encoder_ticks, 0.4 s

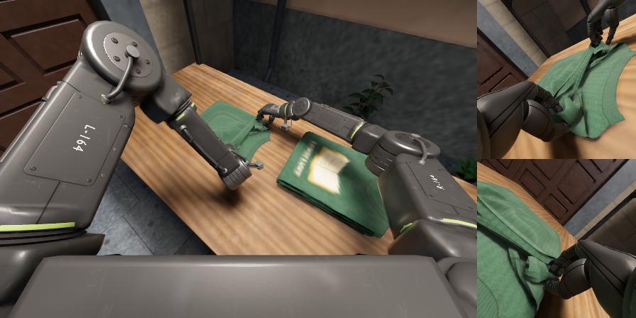R joints 69 34 -85 65 116 -27 -46, 666 -110 859, 21 26 -94, 59 73 33, 16, tips 13 25 105, 18 54 105, 3 54 105, -11 53 103, -23 54 92. L joints 108 -2 -140 117 45 -80 158, 465 30 857, 27 1 -96, -91 -33 -26, 19, tips 12 -23 104, 17 -55 105, 3 -55 105, -11 -55 102, -24 -56 92. Torso joints 704. Base. Head 0 56. Camera 126 -1 1362, 56 0 -83, 0 -100 0
2835,2434,1077,2784,3362,1746,1521,16,13,25,105,18,54,105,3,54,105,-11,53,103,-23,54,92,3272,2023,456,3383,2559,1139,3843,19,12,-23,104,17,-55,105,3,-55,105,-11,-55,102,-24,-56,92,704,0,0,2048,2047,2686

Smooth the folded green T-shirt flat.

2900,2419,998,2775,3312,1696,1626,27,12,21,104,18,58,105,3,58,105,-11,58,102,-23,59,92,3274,2058,481,3390,2566,1180,3794,29,13,-19,104,18,-59,105,3,-59,105,-11,-59,102,-23,-61,92,704,0,0,2048,2047,2685
